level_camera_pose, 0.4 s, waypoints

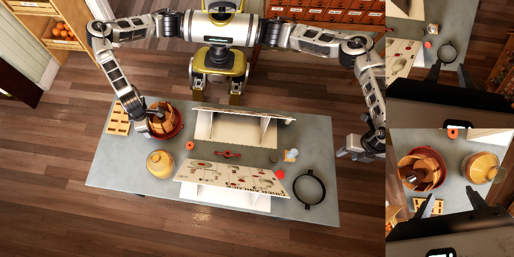R -245 839 359, 1 100 0, 19 0 -98, 76. L 487 771 204, 0 100 0, 96 0 -27, 40. Base. Camera 1922, -6 92 38, 100 7 0
R439710340501600500519500402076 L622693301500600500596500473040 B500500500

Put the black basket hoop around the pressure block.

L622730301500600500596500473040
